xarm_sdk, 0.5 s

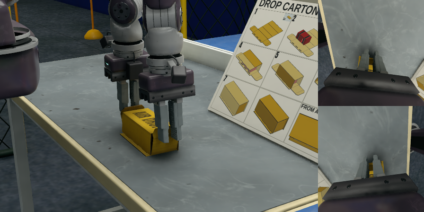R 380 -129 50, 0 -7 -100, -100 5 0, 17. L 388 73 48, 0 7 -100, 100 -5 0, 17. Base. Camera -74 -965 416, 44 84 -31, 88 -47 -3
right.set_servo_cartesian([379.7, -129.2, 49.9, -180.0, -4.0, -92.8])
right.set_gripper_position(150)
left.set_servo_cartesian([388.3, 73.0, 48.4, 180.0, -4.3, 87.2])
left.set_gripper_position(150)
base.move(0.0, 0.0, 0.0)

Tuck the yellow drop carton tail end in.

right.set_servo_cartesian([379.3, -131.2, 57.0, -179.9, -5.9, -93.1])
left.set_servo_cartesian([388.6, 73.0, 55.8, 180.4, -5.6, 86.9])
